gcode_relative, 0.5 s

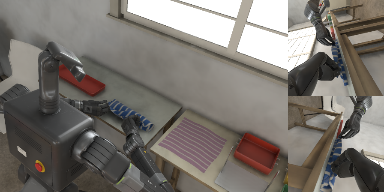R 438 -104 813, 90 2 -42, 4 99 14, 0, tips 15 41 124, 23 49 125, 3 48 126, -13 47 122, -28 49 109. L 425 89 814, 90 -5 -42, -3 98 -17, 0, tips 14 -42 125, 22 -51 126, 4 -51 126, -12 -47 122, -28 -49 109. Base. Camera -319 -608 1757, 65 41 -64, 58 -81 7

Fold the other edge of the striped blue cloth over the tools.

T1 G91 G1 X-0.7 Y-8.7 Z0.6 A0.0 B0.0 C0.0 S40.5
T1 M100 (thumb) -2.0 -41.8 7.6
T1 M100 (index) 1.5 36.3 4.4
T1 M100 (middle) -0.1 30.5 1.7
T1 M100 (ring) -0.2 25.5 -0.1
T1 M100 (little) -0.7 25.1 0.6
T2 G91 G1 X-0.3 Y4.7 Z0.5 A0.0 B0.0 C0.0 S41.7
T2 M100 (thumb) -3.1 52.2 12.7
T2 M100 (index) 1.5 -38.6 6.6
T2 M100 (middle) -0.8 -32.0 4.0
T2 M100 (ring) -0.8 -27.0 -0.1
T2 M100 (little) 0.0 -24.6 0.1
